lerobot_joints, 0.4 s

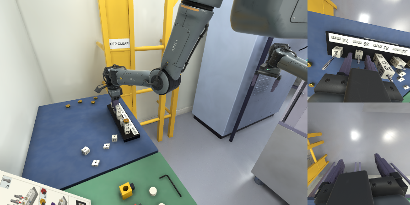R joints -20 8 5 125 32 -108 27, 300 -341 197, 0 0 -100, -87 -50 0, 94. L joints 9 9 39 72 -13 -84 -100, 398 535 63, 0 0 -100, -95 -31 -1, 40. Torso joints 668. Base. Camera -393 458 538, 85 -17 -50, -18 -98 3
{"right_j1.pos": -19.6, "right_j2.pos": 8.3, "right_j3.pos": 5.2, "right_j4.pos": 124.9, "right_j5.pos": 32.0, "right_j6.pos": -108.4, "right_j7.pos": 27.2, "right_grip.pos": 100, "left_j1.pos": 8.9, "left_j2.pos": 9.0, "left_j3.pos": 39.1, "left_j4.pos": 72.1, "left_j5.pos": -12.5, "left_j6.pos": -84.2, "left_j7.pos": -99.6, "left_grip.pos": 43, "t1.pos": 668.2, "forward.pos": 0.0, "left.pos": 0.0, "turn_left.pos": 0.0}

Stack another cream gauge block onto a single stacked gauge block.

{"right_j1.pos": -19.6, "right_j2.pos": 8.4, "right_j3.pos": 5.2, "right_j4.pos": 124.9, "right_j5.pos": 32.0, "right_j6.pos": -108.4, "right_j7.pos": 27.2, "right_grip.pos": 100, "left_j1.pos": 9.4, "left_j2.pos": 8.1, "left_j3.pos": 39.2, "left_j4.pos": 73.5, "left_j5.pos": -6.5, "left_j6.pos": -85.9, "left_j7.pos": -91.7, "left_grip.pos": 43, "t1.pos": 668.2, "forward.pos": -0.1, "left.pos": 0.2, "turn_left.pos": 0.0}
